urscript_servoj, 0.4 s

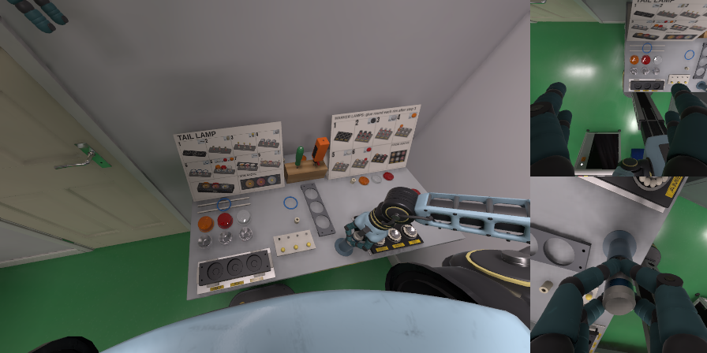R joints 38 99 -83 132 -111 51 19, 248 -345 111, -3 10 -99, -94 -35 0, 0, tips 20 -4 130, 19 8 131, -19 8 130, -19 -7 130. L joints 148 24 -135 48 -43 115 -77, 490 284 647, 0 0 -100, 0 -100 0, 112, tips 19 66 131, 19 -66 131, -19 -66 131, -19 66 131. Torso joints 872. Base. Head -10 54. Camera 125 -14 713, 58 -11 -81, -18 -98 0
servoj([0.6592, 1.7192, -1.4427, 2.3064, -1.9423, 0.8904, 0.3307]) # right
rq_move(255) # right
set_thumb([0.020, -0.004, 0.130]) # right
set_index([0.019, 0.008, 0.131]) # right
set_middle([-0.019, 0.008, 0.130]) # right
set_ring([-0.019, -0.007, 0.130]) # right
servoj([2.5845, 0.4155, -2.3517, 0.8337, -0.7500, 2.0109, -1.3364]) # left
rq_move(0) # left
set_thumb([0.019, 0.066, 0.131]) # left
set_index([0.019, -0.066, 0.131]) # left
set_middle([-0.019, -0.066, 0.131]) # left
set_ring([-0.019, 0.066, 0.131]) # left
set_torso([0.872])
set_base([0.000, 0.000, 0.0000])
set_head([-0.1827, 0.9419])

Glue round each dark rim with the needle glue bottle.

servoj([0.6555, 1.7131, -1.4456, 2.2990, -1.9485, 0.8849, 0.3326]) # right
set_thumb([0.019, -0.008, 0.129]) # right
set_index([0.019, 0.006, 0.128]) # right
set_middle([-0.019, 0.007, 0.128]) # right
set_ring([-0.019, -0.006, 0.129]) # right
servoj([2.5829, 0.4141, -2.3517, 0.8313, -0.7499, 2.0114, -1.3371]) # left
set_base([0.000, 0.000, 0.0003])
